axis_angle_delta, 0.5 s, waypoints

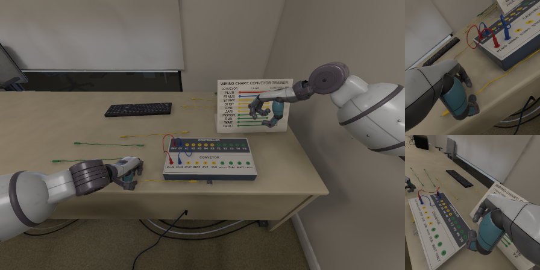R 695 -233 233, -14 22 -97, 83 56 0, 12, tips 24 35 133, 26 81 135, 9 54 93. L 554 290 20, 0 0 -100, -100 9 0, 12, tips 24 -35 133, 26 -81 136, 9 -54 92. Base. Head 0 45. Camera 225 0 628, 71 0 -71, 0 -100 0

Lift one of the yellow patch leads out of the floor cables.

right position: 0.0 0.0 0.0; gripper: 1.2; thumb: 0.0 0.0 0.0; index: -0.1 0.0 0.0; middle: 0.0 0.0 0.0
left position: 0.0 0.0 -1.3; rotation: -0.02 -0.01 -1.00 0.5; gripper: 1.2; thumb: 0.0 0.0 0.0; index: 0.0 0.0 0.0; middle: 0.0 0.0 0.0
base: 0.0 0.0 0.0
